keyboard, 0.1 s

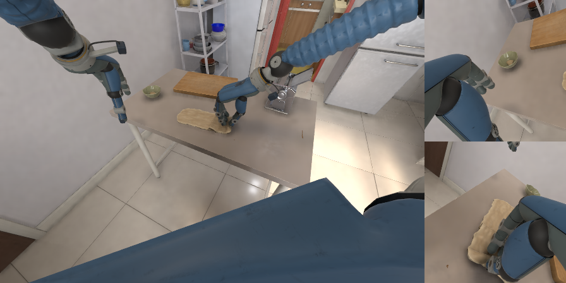R 74 491 569, -4 100 1, -95 -5 32, 9, tips 26 58 198, 37 92 200, 7 92 199, -22 93 194. L -346 355 520, 0 100 0, 32 0 -95, 154, tips 26 17 196, 37 -167 198, 7 -168 200, -22 -169 194. Camera 522, 0 75 67, 100 0 0

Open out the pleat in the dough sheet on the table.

R> f1
